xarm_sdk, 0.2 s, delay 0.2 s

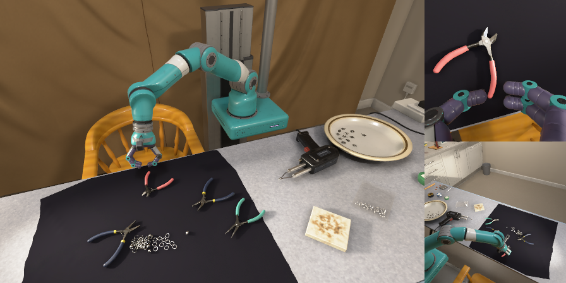R 368 -482 795, 28 -17 -95, -17 -98 13, 17, tips 0 -16 108, 10 15 109, -10 15 109. Camera 1007 -442 1351, -76 23 -61, 31 95 -2
arm.set_servo_cartesian([367.7, -481.5, 795.4, 172.3, -17.3, -7.4])
arm.set_gripper_position(139)
arm.move_thumb(0.0, -16.5, 108.2)
arm.move_index(9.7, 15.3, 108.8)
arm.move_middle(-9.7, 15.3, 108.8)

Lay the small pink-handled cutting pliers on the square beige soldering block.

arm.set_servo_cartesian([367.2, -483.5, 792.8, 172.1, -17.5, -7.1])
arm.set_gripper_position(146)
arm.move_thumb(0.0, -16.8, 108.5)
arm.move_index(9.7, 16.0, 109.7)
arm.move_middle(-9.7, 16.0, 109.7)
